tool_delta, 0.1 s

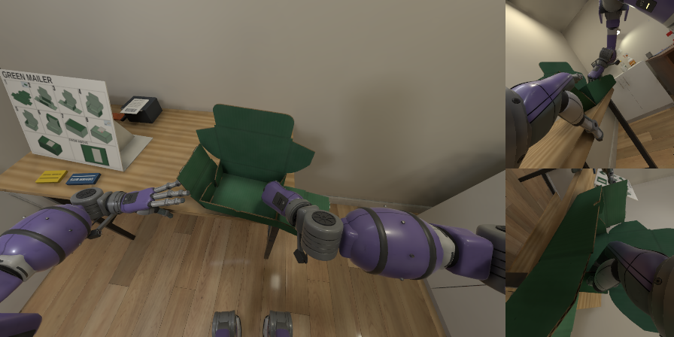R 81 464 266, 26 71 66, -88 -10 46, 0, tips 11 47 121, 16 58 127, 7 45 63, -10 43 56. L -240 491 218, 73 68 6, -68 73 -6, 96, tips 15 -2 124, 26 -141 100, 5 -148 108, -27 -150 90. Base. Head 0 52. Camera 1306, 0 79 62, 100 0 0

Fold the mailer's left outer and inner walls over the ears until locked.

R501499502501500499500t509533479i511452469m500500500r500500500 L508479512500500500500t500500500i500498497m500497497r515498498 B500500500 E500500
